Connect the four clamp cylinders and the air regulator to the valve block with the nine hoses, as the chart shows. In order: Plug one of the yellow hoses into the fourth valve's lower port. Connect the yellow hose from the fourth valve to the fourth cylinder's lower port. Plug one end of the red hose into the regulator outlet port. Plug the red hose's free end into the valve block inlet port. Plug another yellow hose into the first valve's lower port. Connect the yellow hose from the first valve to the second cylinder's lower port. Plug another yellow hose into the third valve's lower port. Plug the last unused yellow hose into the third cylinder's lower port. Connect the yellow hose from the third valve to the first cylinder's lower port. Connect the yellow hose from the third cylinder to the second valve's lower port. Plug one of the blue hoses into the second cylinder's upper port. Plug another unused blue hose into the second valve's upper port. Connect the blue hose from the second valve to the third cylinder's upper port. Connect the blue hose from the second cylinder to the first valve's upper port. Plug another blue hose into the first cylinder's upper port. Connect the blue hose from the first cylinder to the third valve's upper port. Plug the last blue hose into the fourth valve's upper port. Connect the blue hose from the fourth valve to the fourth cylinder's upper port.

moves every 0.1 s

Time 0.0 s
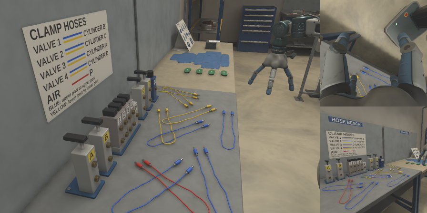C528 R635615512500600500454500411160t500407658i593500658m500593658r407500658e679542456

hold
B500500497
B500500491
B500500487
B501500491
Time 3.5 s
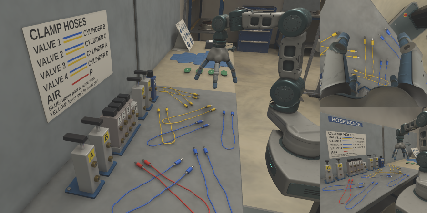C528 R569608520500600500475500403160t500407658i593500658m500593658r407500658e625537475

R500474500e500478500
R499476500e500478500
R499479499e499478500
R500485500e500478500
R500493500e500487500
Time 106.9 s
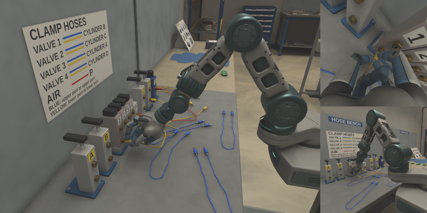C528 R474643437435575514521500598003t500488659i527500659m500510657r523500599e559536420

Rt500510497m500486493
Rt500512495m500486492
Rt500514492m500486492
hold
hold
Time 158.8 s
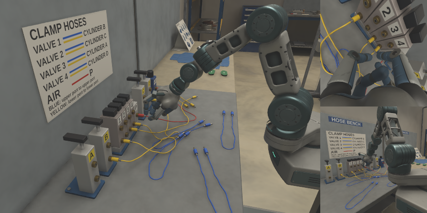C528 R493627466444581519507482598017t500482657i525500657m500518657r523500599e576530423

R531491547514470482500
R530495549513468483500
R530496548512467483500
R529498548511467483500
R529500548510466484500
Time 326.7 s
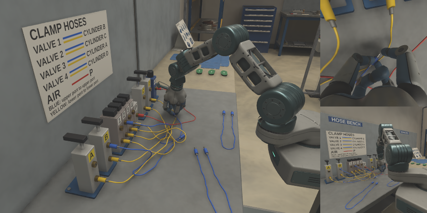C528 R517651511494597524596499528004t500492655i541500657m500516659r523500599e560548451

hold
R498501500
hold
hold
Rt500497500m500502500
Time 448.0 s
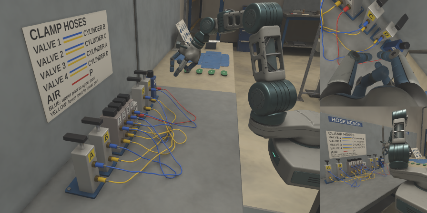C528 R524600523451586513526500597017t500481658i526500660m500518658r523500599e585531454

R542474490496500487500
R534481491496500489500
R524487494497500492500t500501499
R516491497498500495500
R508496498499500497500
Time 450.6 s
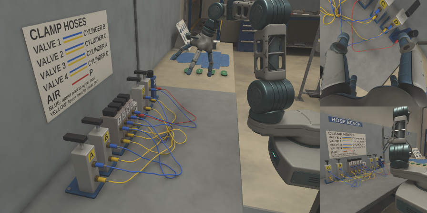C528 R539592519464593510526500597160t500406658i593500658m500593658r407500657e589527450

done
